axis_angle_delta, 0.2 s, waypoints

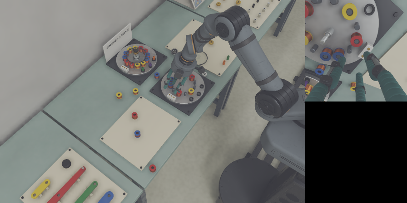R 610 76 935, 21 17 -96, -95 27 -16, 46. Base. Camera 177 755 2035, 35 -42 -84, -79 -61 -2

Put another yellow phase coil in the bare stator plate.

position: 4.2 2.5 0.5; rotation: -0.90 0.31 -0.30 1.7
base: 0.0 0.0 0.0
